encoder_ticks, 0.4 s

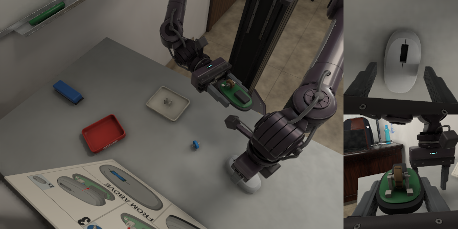R joints 8 2 -34 53 -51 26 -20, 383 159 130, 20 98 0, 98 -20 0, 57. L joints 11 6 8 68 -21 -79 -89, 493 295 40, 0 0 -100, -98 17 0, 70. Torso joints 872. Camera 749 275 595, -38 -37 -85, -68 73 -1
2143,2074,1664,2649,1462,2342,1821,57,2171,2114,2142,2826,1814,1147,1036,70,872

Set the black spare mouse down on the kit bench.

2143,2074,1664,2649,1462,2342,1821,47,2143,2067,2192,2987,1770,1013,1043,70,872
